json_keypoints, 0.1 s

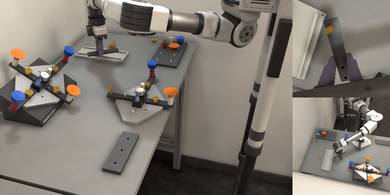R 776 -49 951, 1 0 -100, -60 80 0, 23. Base. Camera 214 1105 1573, 25 -79 -56, -96 -29 -1
{"arm": {"points": [775.2, -48.3, 1071.1, 788.8, -65.7, 951.2, 762.9, -31.3, 951.0]}, "base": [0.0, 0.0, 0.000]}

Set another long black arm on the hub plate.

{"arm": {"points": [740.4, -5.1, 1071.1, 743.2, -14.7, 951.1, 736.8, 4.6, 951.1]}, "base": [-0.2, 0.1, 0.000]}
